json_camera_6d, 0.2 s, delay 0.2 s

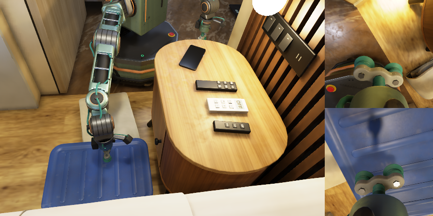R -215 176 899, -9 64 77, 15 77 -62, 40. L 209 -365 1238, -9 64 77, -59 59 -55, 40. Camera 1126, 9 -64 -77
{"right": {"position": [-0.215, 0.176, 0.899], "rotation": [0.985, -0.061, 0.163, 0.151, 0.768, -0.623], "gripper": 0.040}, "left": {"position": [0.209, -0.365, 1.238], "rotation": [0.801, 0.502, -0.327, -0.593, 0.585, -0.553], "gripper": 0.040}}

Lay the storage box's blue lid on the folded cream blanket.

{"right": {"position": [-0.217, 0.192, 0.918], "rotation": [0.985, -0.061, 0.163, 0.151, 0.768, -0.623], "gripper": 0.040}, "left": {"position": [0.206, -0.350, 1.257], "rotation": [0.801, 0.502, -0.328, -0.593, 0.585, -0.553], "gripper": 0.040}}
